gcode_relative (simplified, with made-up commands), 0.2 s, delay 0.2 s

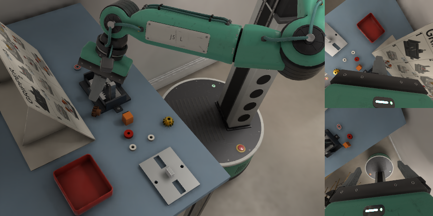R 494 -79 217, 0 0 -100, 0 -100 0, 110. L 640 400 212, 32 20 -93, 85 -50 19, 0. Base. Camera 692 951 889, -24 -57 -79, -96 24 12

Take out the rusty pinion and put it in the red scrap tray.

T1 G91 G1 X0.3 Y-0.3 Z-0.1
T2 G91 G1 X-2.3 Y-24.9 Z-28.1 A-3.0 B5.0 C-0.6 S39.3
